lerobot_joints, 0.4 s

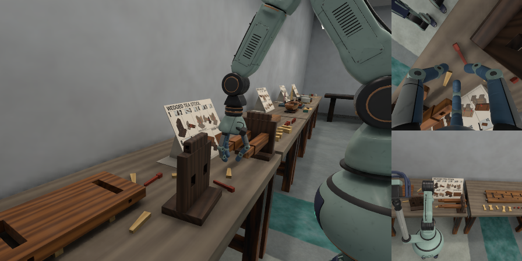R joints 0 20 128 0 25 -14, 360 -3 121, 0 0 -100, 97 24 0, 35, tips 0 -27 147, 22 12 146, -22 12 146. Torso joints 286. Base. Camera 82 691 399, 51 -83 -25, -85 -53 4
{"j1.pos": 0.5, "j2.pos": 19.6, "j3.pos": 128.3, "j4.pos": 0.0, "j5.pos": 25.0, "j6.pos": -14.2, "grip.pos": 25, "thumb_x.pos": 0.0, "thumb_y.pos": -26.7, "thumb_z.pos": 146.7, "index_x.pos": 21.7, "index_y.pos": 12.4, "index_z.pos": 146.1, "middle_x.pos": -21.5, "middle_y.pos": 12.4, "middle_z.pos": 146.1, "t1.pos": 285.7, "forward.pos": 0.0, "left.pos": 0.0, "turn_left.pos": 0.0}

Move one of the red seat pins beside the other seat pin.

{"j1.pos": -0.3, "j2.pos": 28.0, "j3.pos": 126.7, "j4.pos": -0.2, "j5.pos": 17.9, "j6.pos": -13.3, "grip.pos": 27, "thumb_x.pos": 0.0, "thumb_y.pos": -27.6, "thumb_z.pos": 147.0, "index_x.pos": 23.6, "index_y.pos": 13.5, "index_z.pos": 146.6, "middle_x.pos": -23.4, "middle_y.pos": 13.5, "middle_z.pos": 146.6, "t1.pos": 285.8, "forward.pos": 0.1, "left.pos": 0.1, "turn_left.pos": 0.0}
